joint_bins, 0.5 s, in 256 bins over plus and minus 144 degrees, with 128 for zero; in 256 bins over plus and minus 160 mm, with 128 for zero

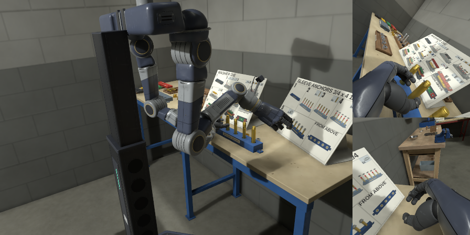R joints -15 -3 1 109 131 79 -59, 469 -270 170, 70 -3 -71, -5 -100 0, 25, tips 15 27 124, 23 67 125, 6 68 125, -10 41 66, -21 39 60. L joints -22 8 -50 59 109 101 17, 426 63 78, 98 -1 -19, -2 -100 -8, 34, tips 14 -22 125, 23 -71 125, 6 -71 125, -10 -41 65, -21 -39 59. Torso joints 745. Base. Camera -351 -905 595, 43 83 -35, 87 -49 -8

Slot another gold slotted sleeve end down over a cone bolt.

128 128 128 128 128 128 128 68 128 128 128 128 128 128 128 128 128 128 128 128 128 128 128 132 118 130 144 120 127 117 89 128 128 128 128 128 128 128 128 128 128 129 128 128 128 128 128 128 128 128
